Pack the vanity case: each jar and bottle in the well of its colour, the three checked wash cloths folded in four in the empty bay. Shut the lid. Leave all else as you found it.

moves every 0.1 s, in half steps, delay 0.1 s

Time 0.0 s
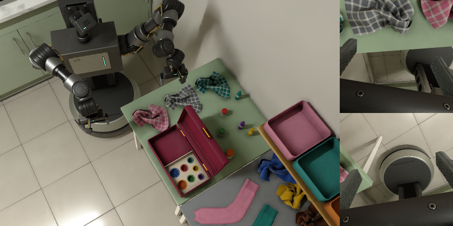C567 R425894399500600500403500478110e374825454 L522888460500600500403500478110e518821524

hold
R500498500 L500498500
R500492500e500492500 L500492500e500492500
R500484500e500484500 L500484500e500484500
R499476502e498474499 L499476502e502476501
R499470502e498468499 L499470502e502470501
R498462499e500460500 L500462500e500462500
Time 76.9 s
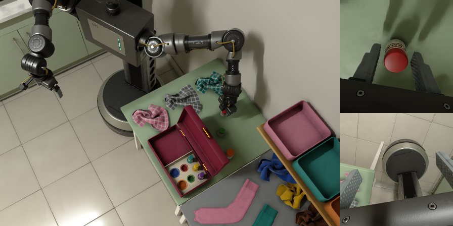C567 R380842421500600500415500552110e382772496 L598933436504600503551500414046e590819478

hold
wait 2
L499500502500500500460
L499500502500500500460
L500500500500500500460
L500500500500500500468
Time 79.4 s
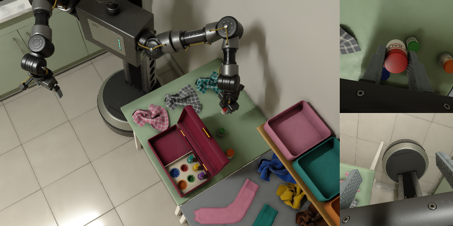C567 R380842421500600500415500552110e382772496 L590893422505600503551500414031e582799477

L475406451
L475408451
L470412448
L466424444
L457440439
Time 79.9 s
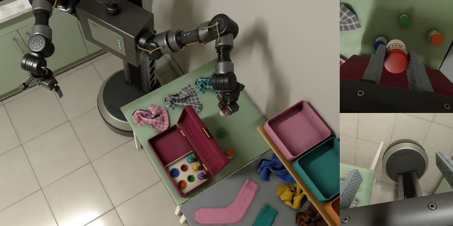C567 R380842421500600500415500552110e382772496 L583869409505600503551500414031e572787469

L448458435
L438476428
L432490423
L428496421
L428498421
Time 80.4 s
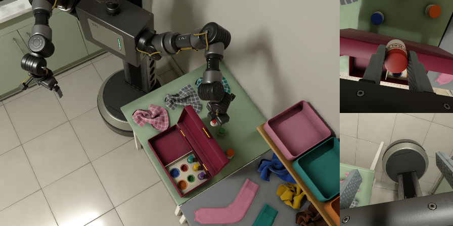C567 R380842421500600500415500552110e382772496 L568861391505600503551500414031e561782453

L429504424
L430512425
L434524430
L438538435
L446556441
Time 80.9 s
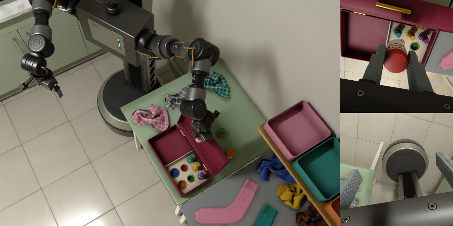C567 R380842421500600500415500552110e382772496 L550865372505600503551500414031e548783435

L452572447
L455584452
L460586455
L466588462
L474590467
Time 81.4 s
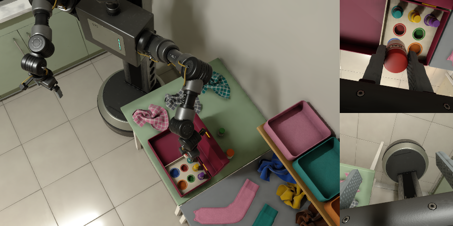C567 R380842421500600500415500552110e382772496 L538885359505600503551501414031e542793419

L487590476e502558462
L499590487
L509588497
L514586500
L515576503
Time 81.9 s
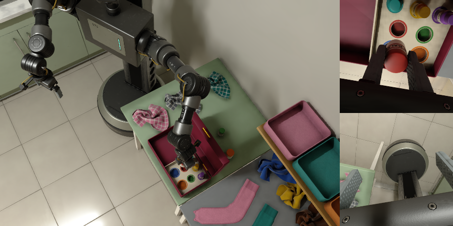C567 R380842421500600500415500552110e382772496 L536908354505600503551500414031e541807410

L512566504
L508552503
L506542502
L504530501
L502522501
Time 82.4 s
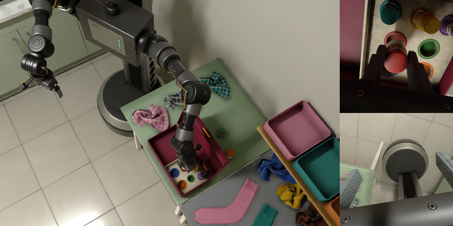C567 R380842421500600500415500552110e382772496 L539923355504600503551500414031e543817406

L502514501
L500508500
hold
hold
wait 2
L499502502
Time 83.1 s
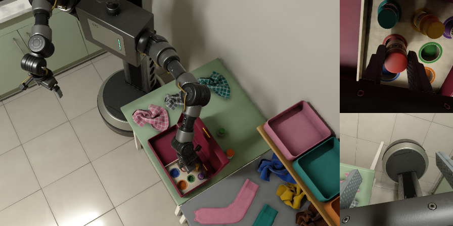C567 R380842421500600500415500552110e382772496 L539926355504600503551500414031e543819405

L499504502
L499508502
L499510502
L499512502
L500512500
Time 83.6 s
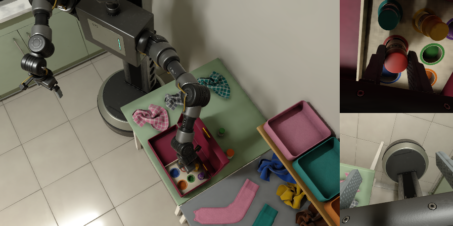C567 R380842421500600500415500552110e382772496 L539928355504600503551500414031e543820405

L500512500
L500512500
L499510502
L499508502
hold
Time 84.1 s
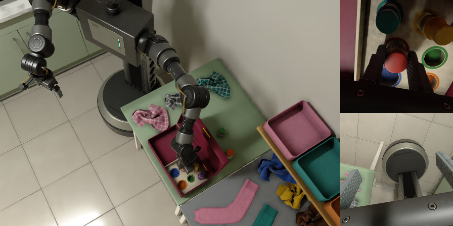C567 R380842421500600500415500552110e382772496 L539931355504600503551500414031e542822404

L500500500
hold
hold
L500498500500500500514
hold
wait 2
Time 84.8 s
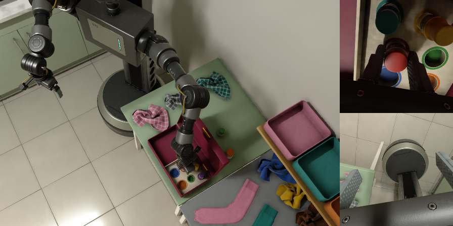C567 R380842421500600500415500552110e382772496 L539931355504600503551500414040e542822404

hold
hold
L499496502
L499488502
L497478501
L497466501
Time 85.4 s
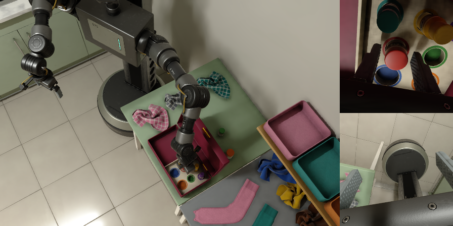C567 R380842421500600500415500552110e382772496 L539930355504600503551500414045e542822404

L494450501
L491434503e505462518
L485420507e504454522
L483412510e500448524
L489404512e499442529
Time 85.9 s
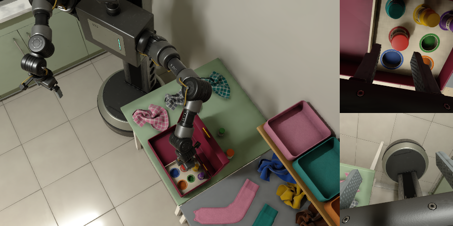C567 R380842421500600500415500552110e382772496 L537916356504600502551500414045e543813408

L497402518500500500504e503442534
L511404522e510446538
L522406528
L534408531
L545410534
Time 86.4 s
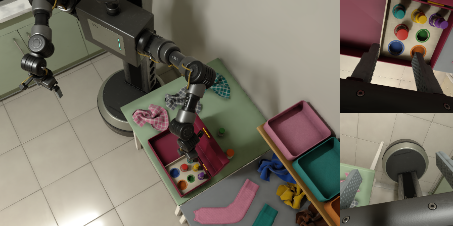C567 R380842421500600500415500552110e382772496 L538889361504600502551499414049e546799418

L550414537
L554422542502500501500
L558436546502500501503
L566452553500500500500
L571470562
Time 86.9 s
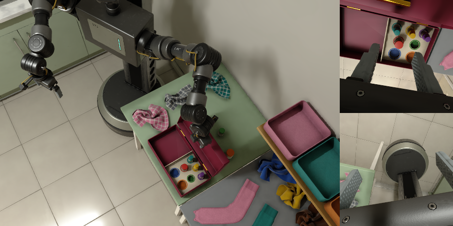C567 R380842421500600500415500552110e382772496 L552870371503600502551500414052e551788432

L575482567500500500496
L579492572
L579498572
L580500575e544506567
L578500574500500500500
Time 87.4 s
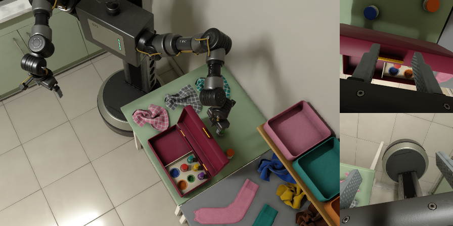C567 R380842421500600500415500552110e382772496 L572866389503600501551500414048e562786449

L574508569
L567518561
L553536549500500500500
L541552536
L528572522
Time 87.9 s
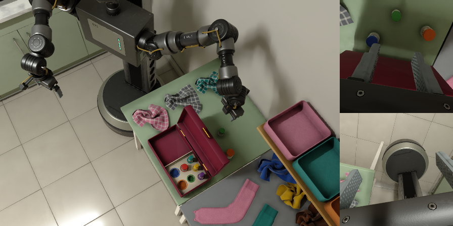C567 R380842421500600500415500552110e382772496 L589872405502600500551500414048e571789464

L518588513502500501500
L509598504499500502500
L506600502
L502596501
L502590501500500500500
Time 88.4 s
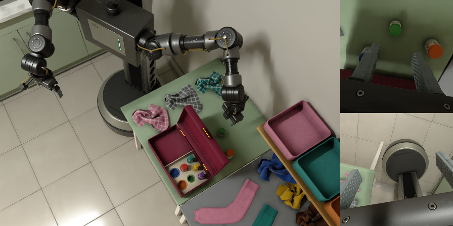C567 R380842421500600500415500552110e382772496 L593895407501600500551500414048e580801465

L498582499
L497576498
L495570497e515544486
L494560498
L496550499
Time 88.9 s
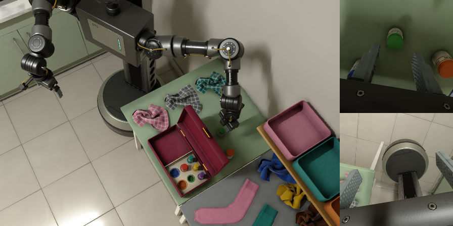C567 R380842421500600500415500552110e382772496 L592916406500600500551500414048e585813460

L496542499
L498528499
L498518499
hold
hold
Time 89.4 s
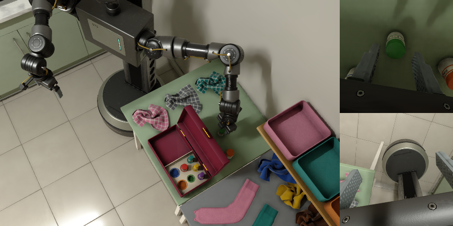C567 R380842421500600500415500552110e382772496 L592924406501600500551500414048e586819457

hold
hold
L498504499
L500510500499500502503
L499520502
L499526502500500500497
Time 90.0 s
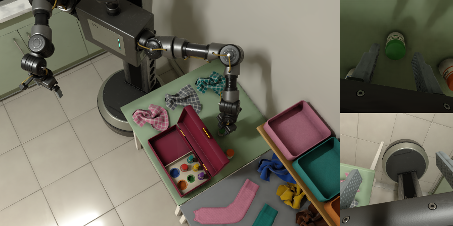C567 R380842421500600500415500552110e382772496 L592926406500600500551500414051e586819457

L499530502
L500528500
L500522500
L499514502
L499506502
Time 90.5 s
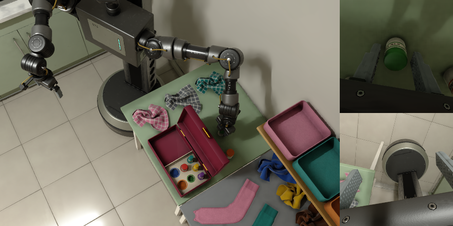C567 R380842421500600500415500552110e382772496 L592932406500600500551500414045e586823454

hold
L500500500
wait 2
L500498500500500500460
L500498500500500500460
L500500500500500500460
L499500502500500500460
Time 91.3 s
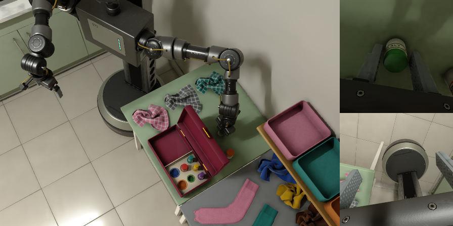C567 R380842421500600500415500552110e382772496 L592933406500600500551500414041e586823454

hold
hold
L500500500
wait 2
L500494500
L500488500
L502476501
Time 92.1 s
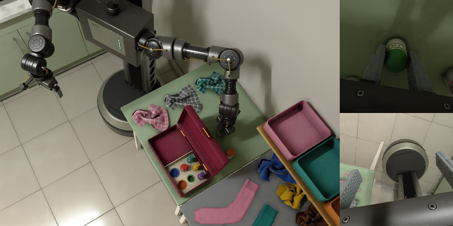C567 R380842421500600500415500552110e382772496 L592932406500600500551500414031e586823454

L501466503
L502450501
L502436501e498472523
L500420500
L498412499
